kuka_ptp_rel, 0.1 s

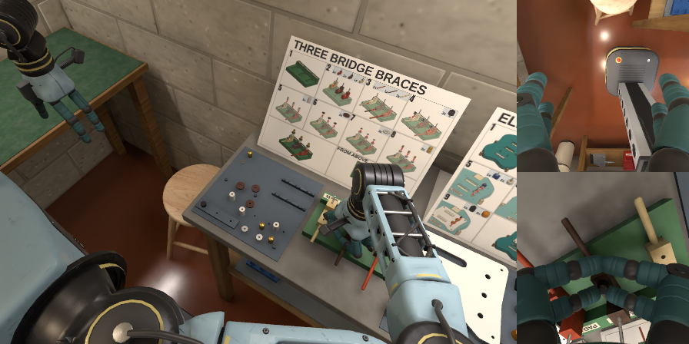R joints 81 69 -97 97 85 -75 -31, 462 -366 889, 0 0 -100, 50 86 0, 0, tips 19 -5 107, 19 5 107, -19 10 109, -19 -10 109. L joints -7 126 13 140 -62 66 -39, 318 250 1047, 0 0 -100, 0 -100 0, 112, tips 19 66 131, 19 -66 131, -19 -66 131, -19 66 131. Torso joints 728. Base. Camera 93 -344 1553, 51 29 -81, 52 -86 2

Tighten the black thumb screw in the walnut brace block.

R: PTP_REL {A1 -0.17, A2 -0.10, A3 0.23, A4 -0.15, A5 0.19, A6 -0.01, A7 2.34}
R: SET_thumb({thumb_x 0.0, thumb_y 1.3, thumb_z -0.2})
R: SET_index({index_x 0.0, index_y -1.1, index_z -0.1})
